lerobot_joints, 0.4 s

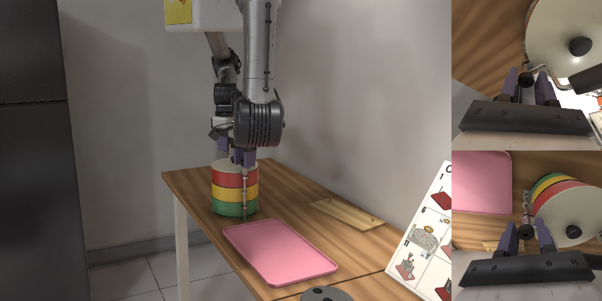R joints -14 26 -67 122 -3 -93 53, 81 -65 191, 0 0 -100, -29 96 0, 33. L joints 35 31 -120 126 17 -83 -114, 93 111 195, 0 0 -100, -75 -66 0, 33. Torso joints 622. Base. Camera -415 -1140 562, 36 89 -27, 93 -38 -1
{"right_j1.pos": -13.8, "right_j2.pos": 25.9, "right_j3.pos": -67.3, "right_j4.pos": 122.0, "right_j5.pos": -3.1, "right_j6.pos": -93.0, "right_j7.pos": 52.6, "right_grip.pos": 35, "left_j1.pos": 34.7, "left_j2.pos": 31.3, "left_j3.pos": -119.9, "left_j4.pos": 125.9, "left_j5.pos": 16.8, "left_j6.pos": -83.2, "left_j7.pos": -114.0, "left_grip.pos": 35, "t1.pos": 622.0, "forward.pos": 0.0, "left.pos": 0.0, "turn_left.pos": 0.0}

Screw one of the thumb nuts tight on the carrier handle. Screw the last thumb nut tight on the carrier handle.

{"right_j1.pos": 1.5, "right_j2.pos": 29.4, "right_j3.pos": -84.3, "right_j4.pos": 122.2, "right_j5.pos": 4.3, "right_j6.pos": -93.0, "right_j7.pos": 16.4, "right_grip.pos": 35, "left_j1.pos": 20.1, "left_j2.pos": 36.1, "left_j3.pos": -103.0, "left_j4.pos": 126.0, "left_j5.pos": 12.1, "left_j6.pos": -87.0, "left_j7.pos": -76.1, "left_grip.pos": 35, "t1.pos": 621.6, "forward.pos": 0.0, "left.pos": 0.0, "turn_left.pos": 0.0}
